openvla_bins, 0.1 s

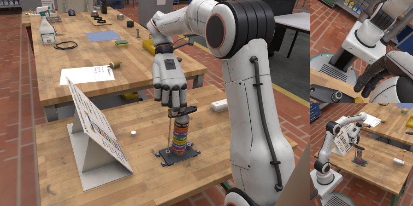R 66 17 832, -3 84 55, 23 54 -81, 34, tips 21 39 177, 33 94 178, 9 94 178, -14 57 94, -30 55 84. Base. Camera 725, 3 -84 -55

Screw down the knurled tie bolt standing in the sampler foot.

127 127 127 129 115 120 63 128 128 128 128 128 128 128 128 128 128 128 128 128 128 128 128 128 128
